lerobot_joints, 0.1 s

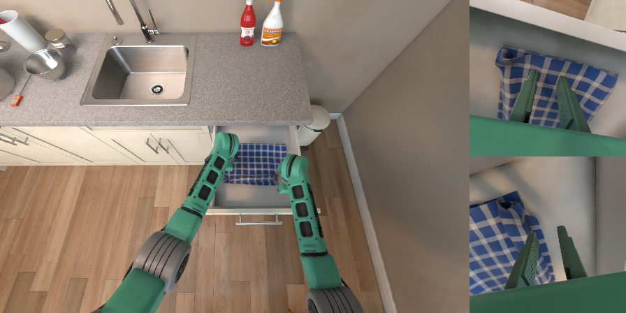R joints -4 -14 38 64 143 112 58, 417 -206 52, -7 -1 -100, -100 0 7, 30. L joints -22 20 22 39 150 98 82, 518 33 51, 0 1 -100, 100 0 0, 30. Torso joints 483. Base. Head 0 69. Camera 256 0 849, 36 0 -93, 0 -100 0
{"right_j1.pos": -4.2, "right_j2.pos": -14.3, "right_j3.pos": 38.2, "right_j4.pos": 63.9, "right_j5.pos": 143.4, "right_j6.pos": 111.9, "right_j7.pos": 57.6, "right_grip.pos": 29, "left_j1.pos": -21.6, "left_j2.pos": 20.2, "left_j3.pos": 21.5, "left_j4.pos": 39.5, "left_j5.pos": 149.8, "left_j6.pos": 97.8, "left_j7.pos": 81.9, "left_grip.pos": 29, "t1.pos": 482.5, "forward.pos": 0.0, "left.pos": 0.0, "turn_left.pos": 0.0, "pan.pos": -0.1, "tilt.pos": 68.8}

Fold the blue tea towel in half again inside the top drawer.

{"right_j1.pos": -4.8, "right_j2.pos": -14.0, "right_j3.pos": 36.7, "right_j4.pos": 63.2, "right_j5.pos": 145.0, "right_j6.pos": 110.1, "right_j7.pos": 59.1, "right_grip.pos": 29, "left_j1.pos": -20.5, "left_j2.pos": 29.5, "left_j3.pos": 15.5, "left_j4.pos": 31.7, "left_j5.pos": 152.4, "left_j6.pos": 91.6, "left_j7.pos": 83.5, "left_grip.pos": 29, "t1.pos": 483.8, "forward.pos": 0.1, "left.pos": 0.0, "turn_left.pos": 0.0, "pan.pos": -0.1, "tilt.pos": 68.8}
